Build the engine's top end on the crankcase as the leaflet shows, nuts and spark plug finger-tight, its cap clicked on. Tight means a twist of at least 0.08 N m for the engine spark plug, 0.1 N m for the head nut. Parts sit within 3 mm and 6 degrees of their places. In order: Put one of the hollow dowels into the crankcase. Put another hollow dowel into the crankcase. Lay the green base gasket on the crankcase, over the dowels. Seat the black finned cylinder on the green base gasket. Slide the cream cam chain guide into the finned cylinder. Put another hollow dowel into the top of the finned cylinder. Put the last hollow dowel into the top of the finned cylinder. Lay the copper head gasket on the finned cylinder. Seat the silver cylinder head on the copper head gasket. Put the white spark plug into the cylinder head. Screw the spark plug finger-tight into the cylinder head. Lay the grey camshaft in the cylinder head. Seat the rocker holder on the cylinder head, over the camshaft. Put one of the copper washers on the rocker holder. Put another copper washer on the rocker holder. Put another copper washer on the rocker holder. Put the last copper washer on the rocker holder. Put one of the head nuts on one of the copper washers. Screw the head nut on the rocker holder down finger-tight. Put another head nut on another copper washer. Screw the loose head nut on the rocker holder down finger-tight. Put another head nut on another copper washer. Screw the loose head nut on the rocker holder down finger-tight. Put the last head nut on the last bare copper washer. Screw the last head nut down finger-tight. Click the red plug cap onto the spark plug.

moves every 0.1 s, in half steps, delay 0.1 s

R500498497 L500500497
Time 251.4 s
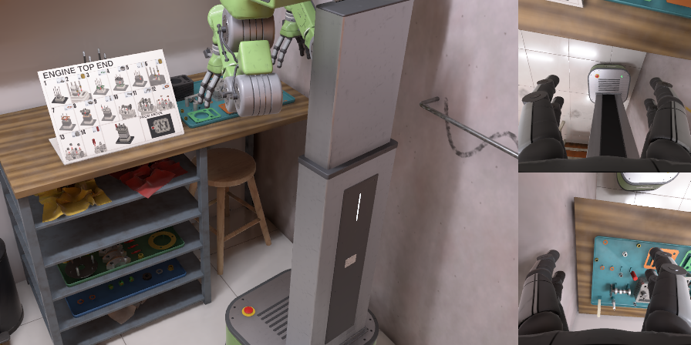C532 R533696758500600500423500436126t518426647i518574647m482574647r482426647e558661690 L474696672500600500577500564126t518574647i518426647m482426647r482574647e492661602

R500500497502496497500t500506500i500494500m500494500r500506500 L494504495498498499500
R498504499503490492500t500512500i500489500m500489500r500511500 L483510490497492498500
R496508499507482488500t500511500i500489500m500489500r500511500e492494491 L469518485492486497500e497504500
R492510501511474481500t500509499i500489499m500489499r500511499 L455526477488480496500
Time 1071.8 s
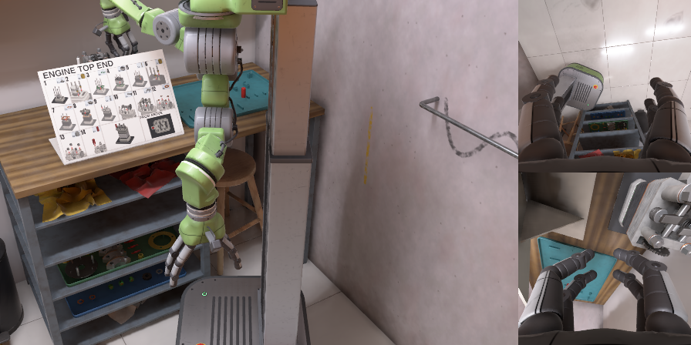C532 R385685732515598517422501562027t519478646i518521647m482521647r482479646e437642678 L474712485500600500408500460126t518574647i518426647m482426647r482574647e476664561

R585528542504522488500r500499500
R595532542506524488500
R603532540506524486500
R607534538506526486500
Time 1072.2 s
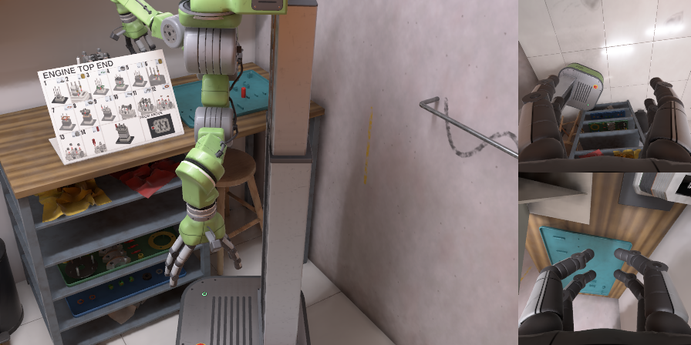C532 R402691740524596516432505573028t519478646i518522647m482522647r482478646e443645679 L474712486500600500408500460126t518574647i518426647m482426647r482574647e476664561

R609534536506526486500
R609536534506524486500
R609536536506524486500
R607536538506524486500
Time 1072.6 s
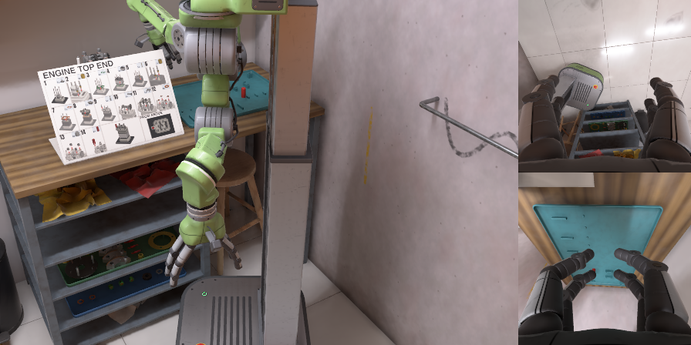C532 R425699748536592514448508585028t519478646i518522647m482522647r482478646e451650680 L475712486500600500408500460126t518574647i518426647m482426647r482574647e476664561

R607532538506524488500
R607530538508524490500
R609530540508526490500
R609526540510526490500
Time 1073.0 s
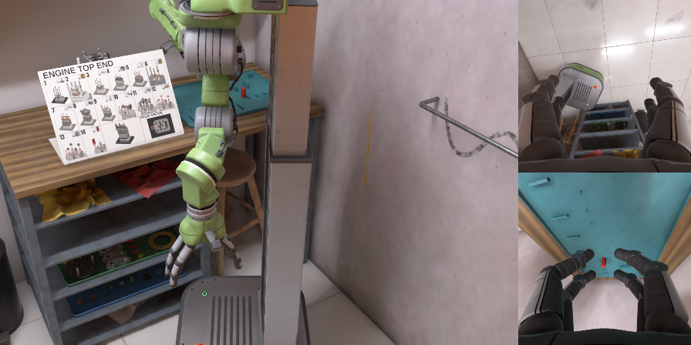C532 R448706756546588510465508593028t519478646i518522647m482522647r482478646e456654682 L475712486500600500408500460126t518574647i518426647m482426647r482574647e476664561

R611524538510526490500
R611522532510524490500
R607522528510522490500
R594520522508520492500
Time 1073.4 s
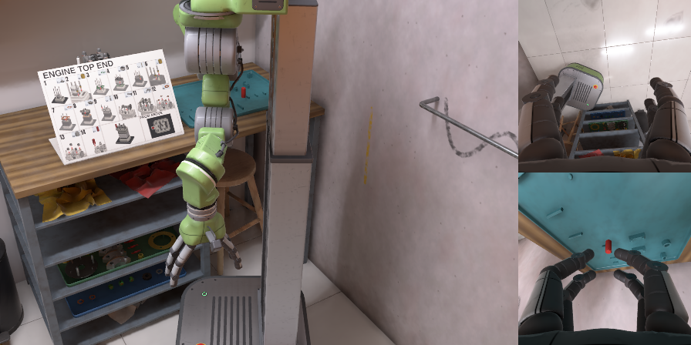C532 R472712764554584504484505599028t519478646i518522647m482522647r482478646e462658688 L475712486500600500408500460126t518574647i518426647m482426647r482574647e476664561

R580522516506518494500
R558526511506512494500
R536530505506506496500
R516532502504502498500
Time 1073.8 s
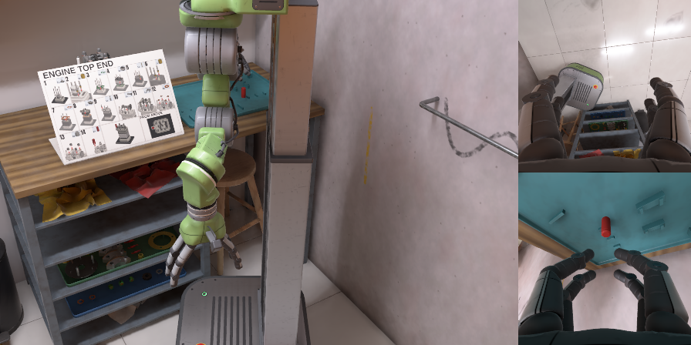C532 R489717768558581500497501600028t519478646i518522647m482522647r482478646e466660692 L475712486500600500408500460126t518574647i518426647m482426647r482574647e476664561

R502530500
R498522498
R498514498500500500500
hold
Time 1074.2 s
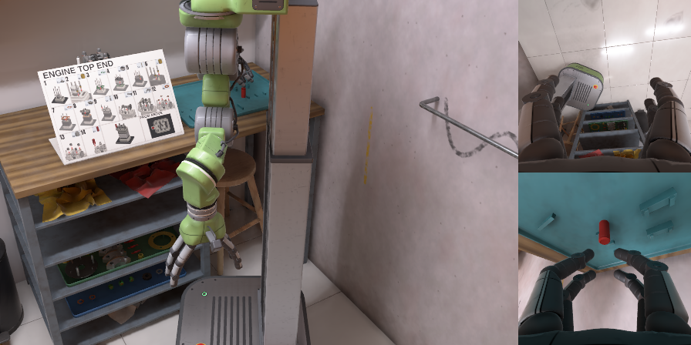C532 R491723768559581501499500600028t519478646i518522647m482522647r482478646e466663692 L475712486500600500408500460126t518574647i518426647m482426647r482574647e476664561

hold
hold
hold
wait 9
R500512500
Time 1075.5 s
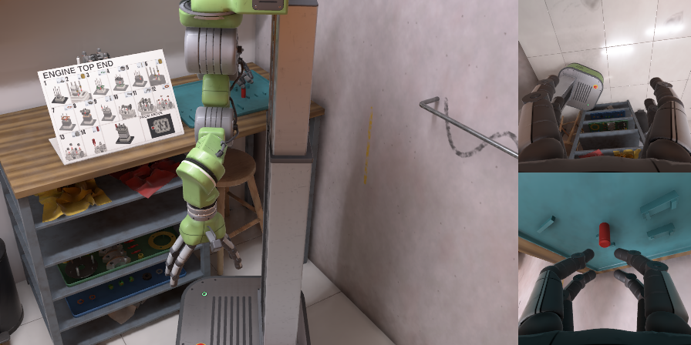C532 R491724768559581501499500600028t519478646i518522647m482522647r482478646e466663692 L475712486500600500408500460126t518574647i518426647m482426647r482574647e476664561

R500524502
R500528502
R500526500
R500522498
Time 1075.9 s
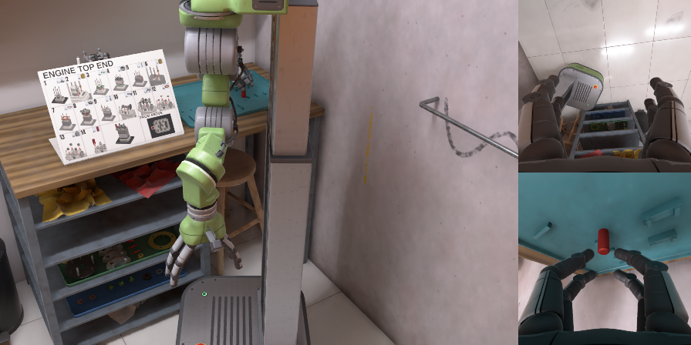C532 R491728769559581500499500600028t519478646i518522647m482522647r482478646e466664693 L475712486500600500408500460126t518574647i518426647m482426647r482574647e476664561

R500514498
hold
hold
hold
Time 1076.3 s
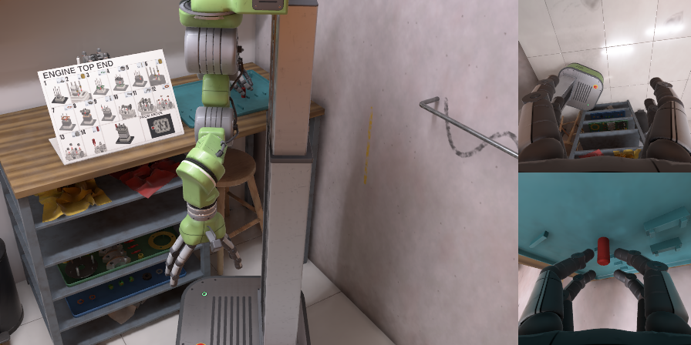C532 R491732768559581500499500600028t519478646i518522647m482522647r482478646e466665694 L475712486500600500408500460126t518574647i518426647m482426647r482574647e476664561

Rt500505500i500495500m500495500r500504500
hold
Ri500495500m500495500r500504500
Rt500505500i500495500m500495500r500505500
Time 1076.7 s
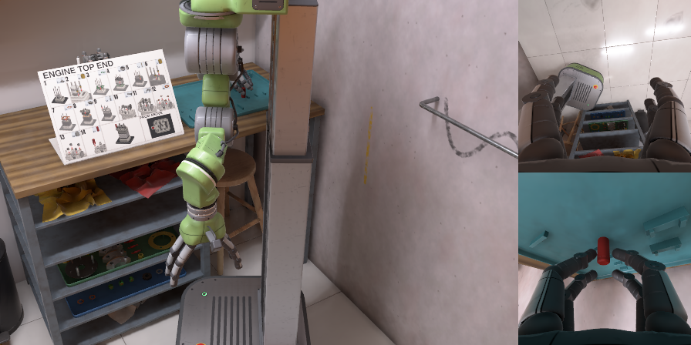C532 R491732768559581500499500600020t519482646i518518647m482518647r482481646e466665694 L475712486500600500408500460126t518574647i518426647m482426647r482574647e476664561

Ri500495500m500495500
Rt500505500i500495500m500495500r500505500
Rt500499500i500500499m500495500r500505500
Ri500500499m500495500r500505500
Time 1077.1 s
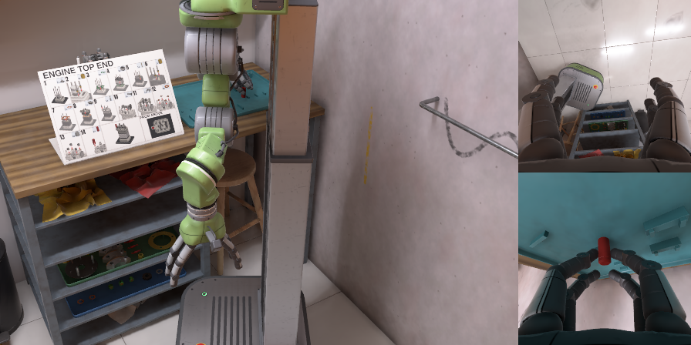C532 R491732768559581501499500600015t519485647i518516648m482513647r482486646e466665694 L475712486500600500408500460126t518574647i518426647m482426647r482574647e476664561

Rm500495500r500505500
Rm500495500r500505500
Rm500495500r500505500
Rm500496500r500505500
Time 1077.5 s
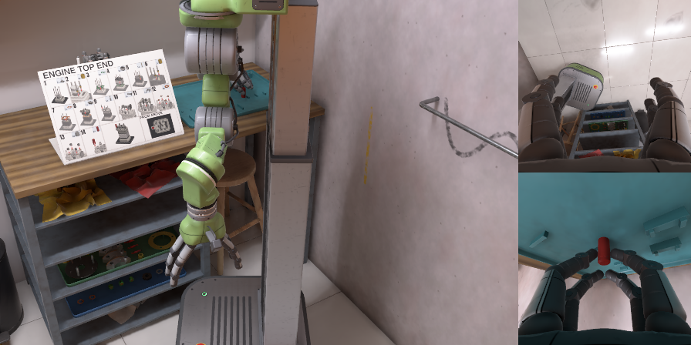C532 R491732768559581500499500600017t519483647i518516647m482508647r482490647e466665694 L475712486500600500408500460126t518574647i518426647m482426647r482574647e476664561

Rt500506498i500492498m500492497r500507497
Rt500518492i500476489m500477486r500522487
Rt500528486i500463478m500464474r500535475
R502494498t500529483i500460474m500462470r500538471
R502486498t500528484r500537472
